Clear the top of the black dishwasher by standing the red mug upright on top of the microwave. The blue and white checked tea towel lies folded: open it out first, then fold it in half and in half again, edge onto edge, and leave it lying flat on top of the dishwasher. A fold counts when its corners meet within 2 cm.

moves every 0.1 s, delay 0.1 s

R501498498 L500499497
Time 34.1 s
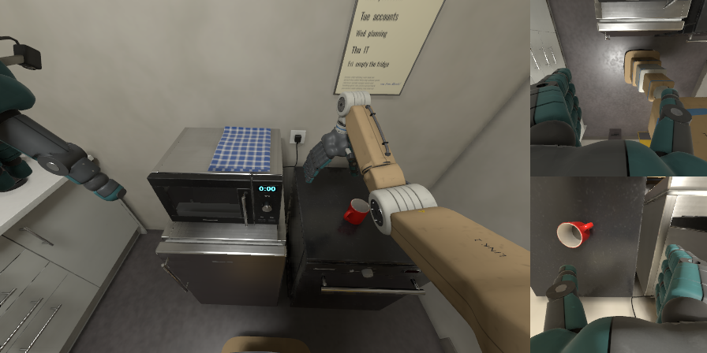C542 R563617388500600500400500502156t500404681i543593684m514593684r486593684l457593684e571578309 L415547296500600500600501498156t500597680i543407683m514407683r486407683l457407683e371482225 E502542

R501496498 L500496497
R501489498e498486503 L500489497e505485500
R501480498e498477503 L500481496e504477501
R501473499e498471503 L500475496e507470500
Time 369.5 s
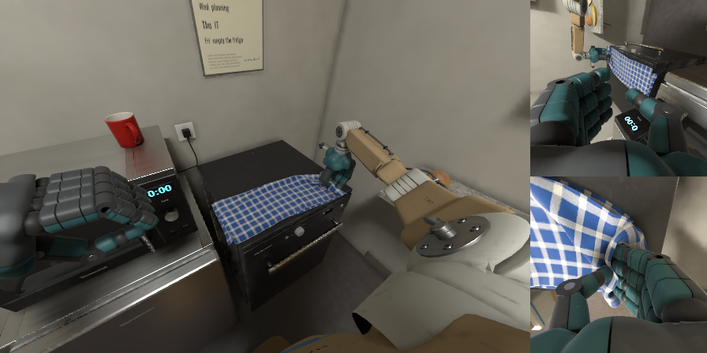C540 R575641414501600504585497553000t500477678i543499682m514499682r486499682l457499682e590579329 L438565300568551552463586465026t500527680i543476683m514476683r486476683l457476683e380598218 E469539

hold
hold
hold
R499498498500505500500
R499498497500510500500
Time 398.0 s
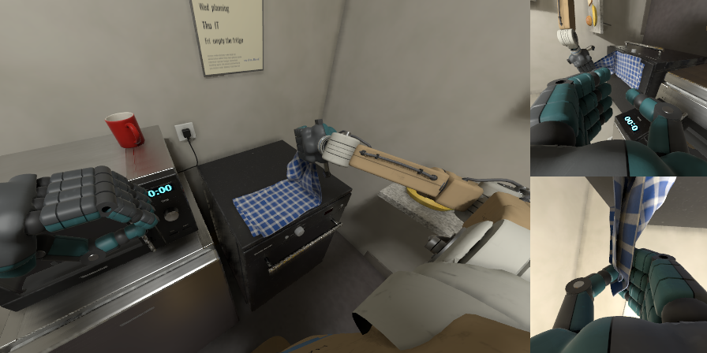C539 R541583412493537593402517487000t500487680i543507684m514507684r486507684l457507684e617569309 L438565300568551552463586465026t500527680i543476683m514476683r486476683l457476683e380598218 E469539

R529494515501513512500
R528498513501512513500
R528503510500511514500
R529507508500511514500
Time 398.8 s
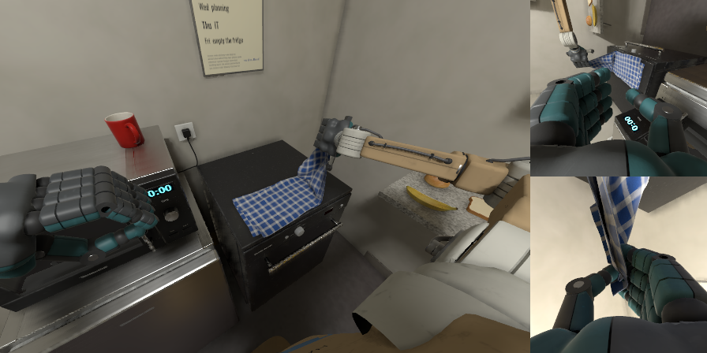C539 R566587423510538592405475521000t500487680i543507684m514507684r486507684l457507684e621556308 L438565300568551552463586465026t500527680i543476683m514476683r486476683l457476683e380598218 E469539

R528518502500510515500
R528518501499510514500
R526519501499509514500
R524520500499509514500
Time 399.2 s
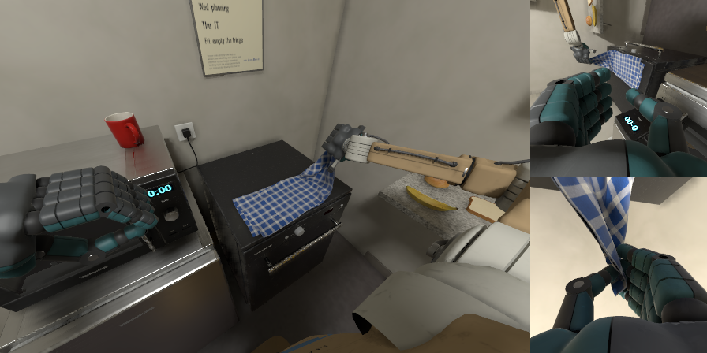C540 R578596426515541590417456534000t500487680i543507684m514507684r486507684l457507684e623556305 L438565300568551552463586465026t500527680i543476683m514476683r486476683l457476683e379598218 E469539

R520519499499508512500
R515514498499506509500
R509507498500503505500
R503500497500501502500
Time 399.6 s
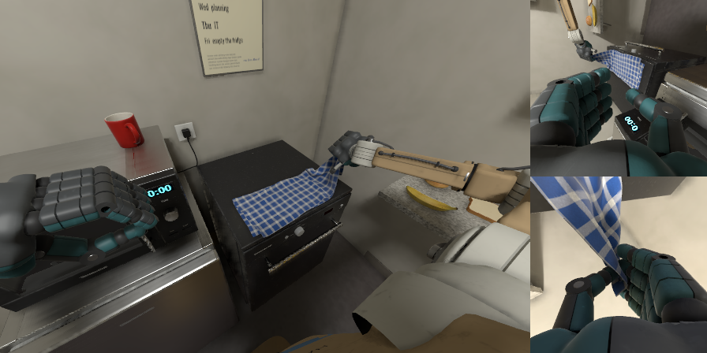C540 R586605426517546587431443544000t500487680i543507684m514507684r486507684l457507684e624558303 L438565300568551552463586465026t500527680i543476683m514476683r486476683l457476683e379598218 E469539

hold
hold
hold
hold
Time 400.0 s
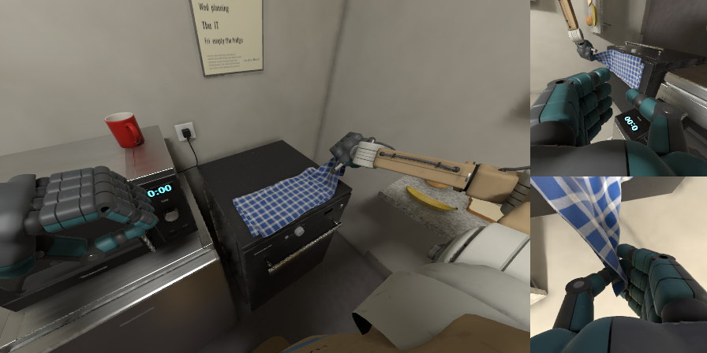C539 R587606426517546587432441544000t500487680i543507684m514507684r486507684l457507684e624557303 L437565300568551552463586465026t500527680i543476683m514476683r486476683l457476683e379598218 E469539

hold
R500496498
hold
R500497498
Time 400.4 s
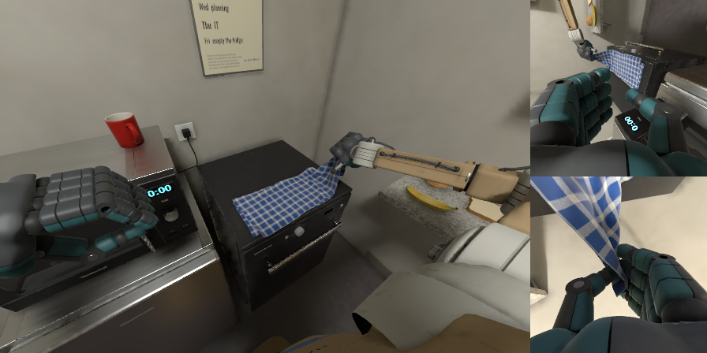C540 R587606426517546587432441544000t500487680i543507684m514507684r486507684l457507684e624557303 L438565300568551552463586465026t500527680i543476683m514476683r486476683l457476683e379598218 E469539

hold
hold
hold
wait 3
R507505498501503506500
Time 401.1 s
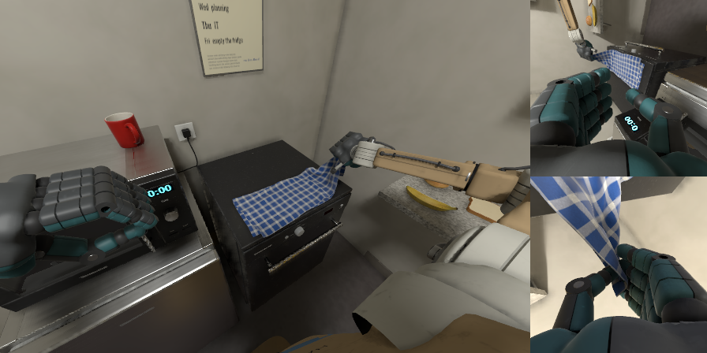C539 R587606426517546587432442544000t500487680i543507684m514507684r486507684l457507684e624557303 L438565300568551552463586465026t500527680i543476683m514476683r486476683l457476683e379598218 E469539

R514514498501507511500
R518520498501509514500
R518520498501509515500
R518520497501510515500
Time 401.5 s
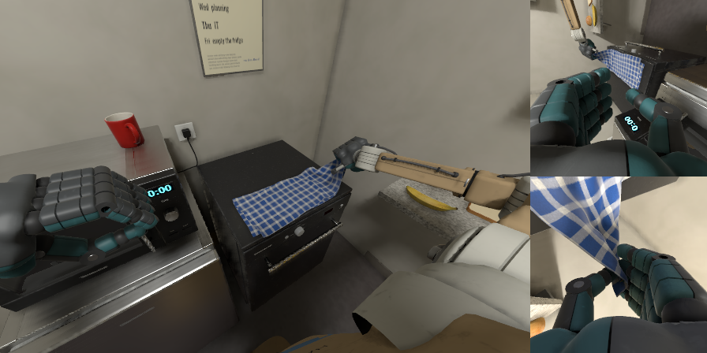C539 R593613427518548586447431550000t500487680i543507684m514507684r486507684l457507684e624560301 L438565300568551552463586465026t500527680i543476683m514476683r486476683l457476683e379598218 E469539

R517520496500510515500
R516520496500509514500
R516519496501508514500
R516519495501508514500
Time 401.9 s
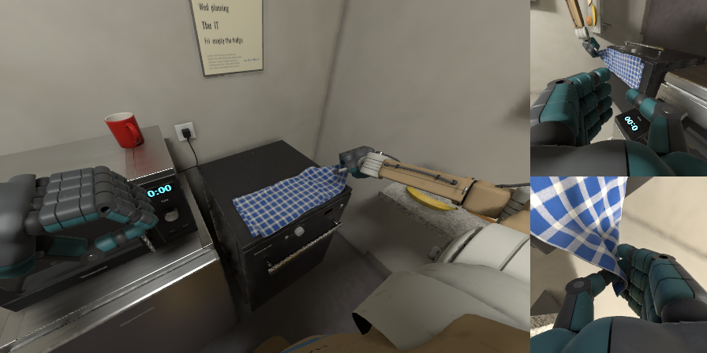C539 R600622426519552583471422555000t500487680i543507684m514507684r486507684l457507684e624565299 L437565300568551552463586465026t500527680i543476683m514476683r486476683l457476683e379598218 E469539

R515519495501508513500
R514519495500508512500
R514519495500507512500
R514519495501507513500
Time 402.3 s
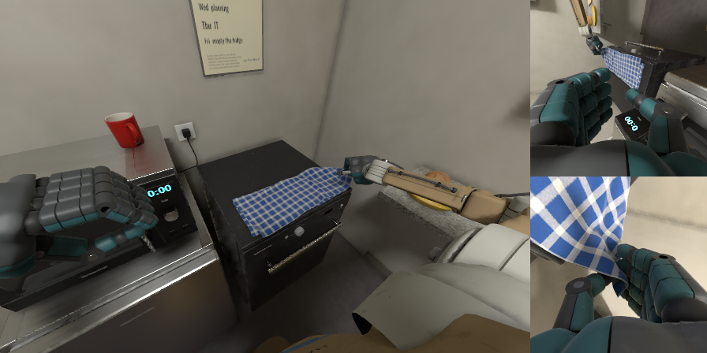C539 R606632425518555581493418557000t500488680i543507684m514507684r486507684l457507684e624569297 L437565300568551552463586465026t500527680i543476683m514476683r486476683l457476683e379598218 E469539

R514518494501507512500
R512516494500507511500
R509512495500505508500
R504506496500503505500
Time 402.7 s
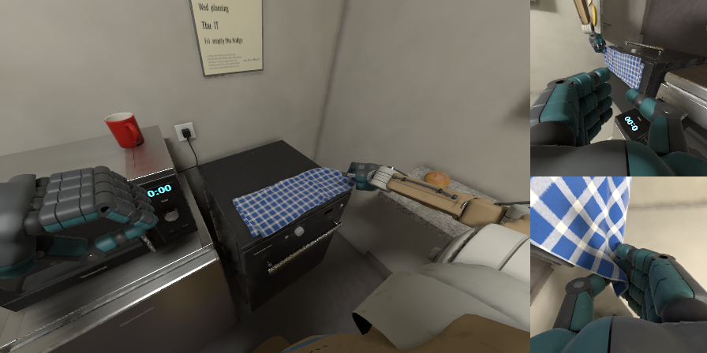C539 R612640423516558580513419556000t500488680i543507684m514507684r486507684l457507684e623573295 L437565300568551552463586465026t500527680i543476683m514476683r486476683l457476683e379598218 E469539

hold
hold
hold
hold
hold
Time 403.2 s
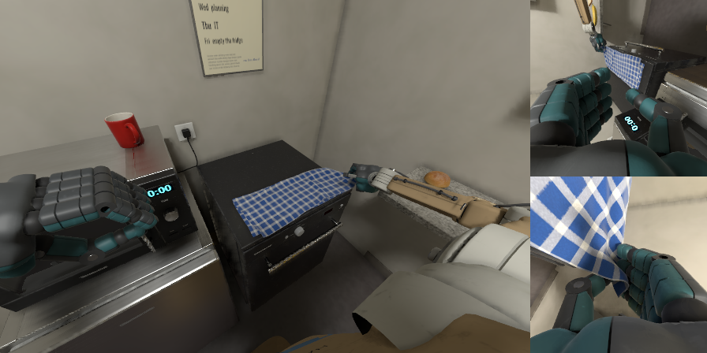C539 R612642423515559580517419556000t500487680i543507684m514507684r486507684l457507684e623574295 L437565300568551552463586465026t500527680i543476683m514476683r486476683l457476683e379598218 E469539

hold
hold
hold
hold
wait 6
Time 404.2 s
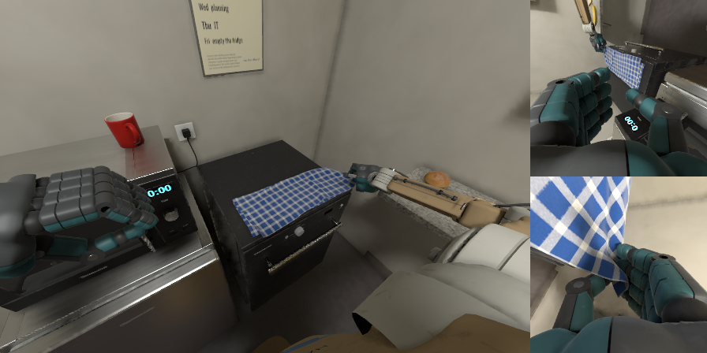C539 R612642423515559580517419556000t500487680i543507684m514507684r486507684l457507684e623574295 L437565300568551552463586465026t500527680i543476683m514476683r486476683l457476683e379598218 E469539

hold
hold
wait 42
R500496499t500523489i500490496m500490496r500490496l500490496
R501495500t500513493i500498498m500498498r500498498l500498498
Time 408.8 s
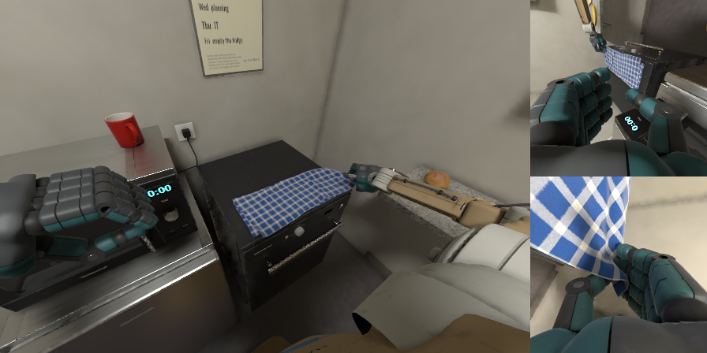C539 R612642423515559580517419556000t500488680i543507684m514507684r486507684l457507684e623574295 L437565300568551552463586465026t500527680i543476683m514476683r486476683l457476683e379598218 E469539

R501495500t500493498i500513499m500511500r500510499l500513499
R500496500t500481500i500521500m500517500r500521500l500519500
R500495500t500476501i500518500m500515500r500519500l500515500
R500495500i500514500m500515500r500515500l500514500
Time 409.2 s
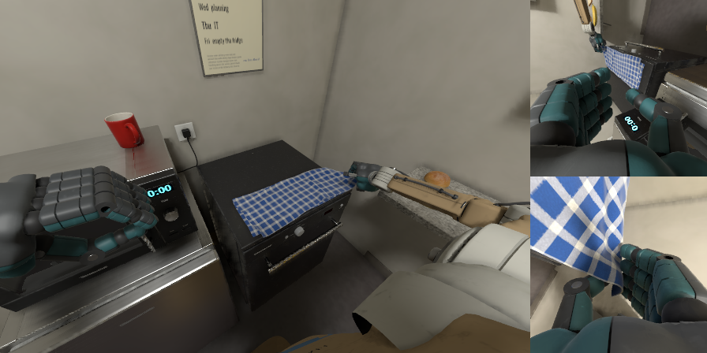C539 R613641424515559580517419556007t500484679i543517683m514517683r486517683l457517683e623573295 L437565300568551552463586465026t500527680i543476683m514476683r486476683l457476683e379598218 E469539

R500495500t500489501i500508500m500508500l500508500
R501495499t500495500r500505500
R504495494
R508496488t500499500
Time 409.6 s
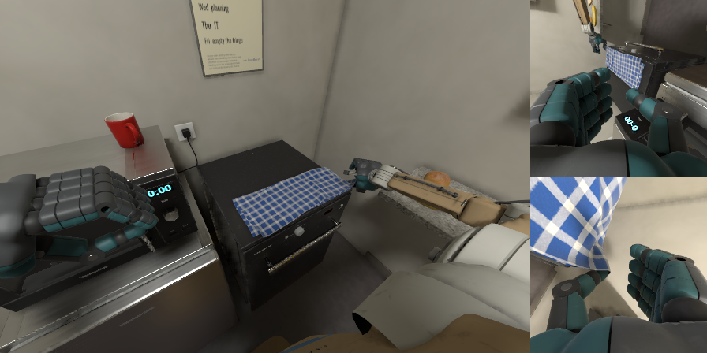C539 R613640424516559580517419556039t500466681i543531684m514531684r486531684l457531684e623573296 L437565300568551552463586465026t500527680i543476683m514476683r486476683l457476683e379598218 E469539

R510497485
R510497484
R509496484
R508494484
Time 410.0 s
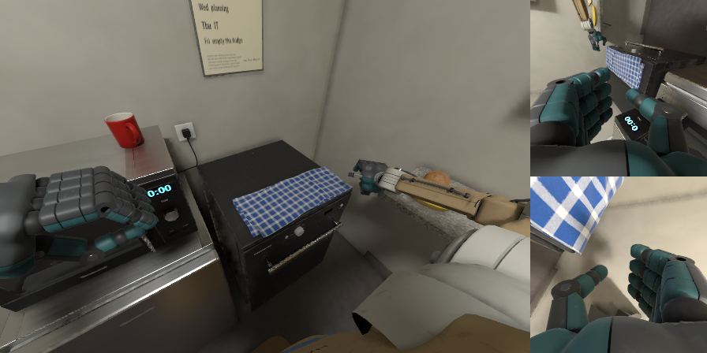C539 R617639419516558580517419556040t500466680i543531684m514531684r486531684l457531684e626567293 L437565300568551552463586465026t500527680i543476683m514476683r486476683l457476683e379598218 E469539

R507489482497500500500
R505485480494500501500
R500480480493500501500
R496477481494500501500
